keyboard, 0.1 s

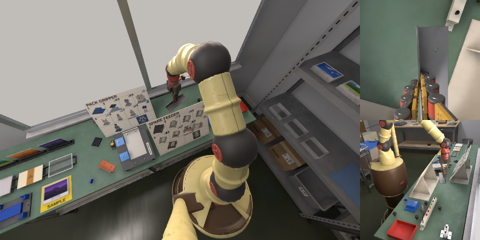R -37 769 589, 0 100 0, 69 0 -72, 2. Base. Camera 955, 0 88 47, 100 0 0

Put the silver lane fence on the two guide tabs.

> a17 s9 e3 x2
